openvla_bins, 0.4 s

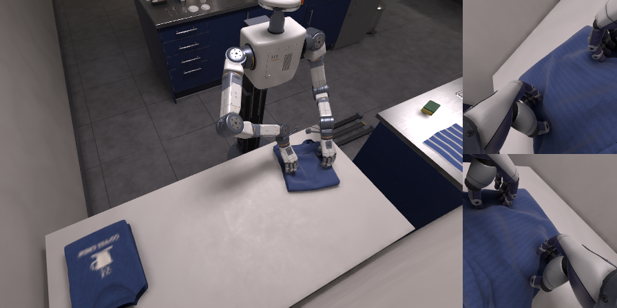R 318 59 1385, 1 59 81, 52 69 -51, 46, tips 15 16 124, 21 77 126, 4 77 125, -12 77 122, -28 79 110. L 503 36 1404, 0 60 80, -17 -79 59, 46, tips 15 -17 125, 21 -77 126, 4 -77 126, -13 -78 122, -28 -80 110. Base. Camera 1183, 0 -59 -81

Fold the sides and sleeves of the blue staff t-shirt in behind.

126 131 125 128 113 107 124 128 128 128 128 128 128 128 128 128 128 128 128 128 128 128 121 117 136 128 113 107 126 129 128 128 128 128 127 128 128 127 128 128 127 128 128 128 128 128 128
